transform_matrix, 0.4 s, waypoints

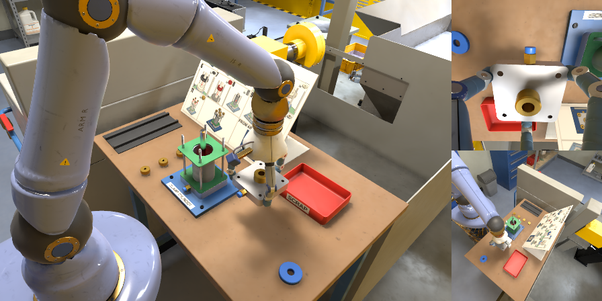R 449 -106 119, -1 0 -100, 57 82 0, 96, tips 0 -55 148, 52 31 146, -46 26 147. Base. Camera 1 -407 646, 57 52 -64, 69 -72 3
matrix: -0.820 0.573 -0.005 0.449 0.573 0.820 0.000 -0.106 0.004 -0.003 -1.000 0.119; gripper: 0.096; thumb: 0.000 -0.055 0.148; index: 0.052 0.031 0.146; middle: -0.046 0.026 0.147
base: 0.000 0.000 0.000

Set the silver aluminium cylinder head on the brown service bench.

matrix: -0.820 0.573 -0.003 0.449 0.573 0.820 -0.001 -0.106 0.002 -0.002 -1.000 0.073; gripper: 0.082; thumb: 0.000 -0.036 0.146; index: 0.033 0.016 0.146; middle: -0.028 0.015 0.144
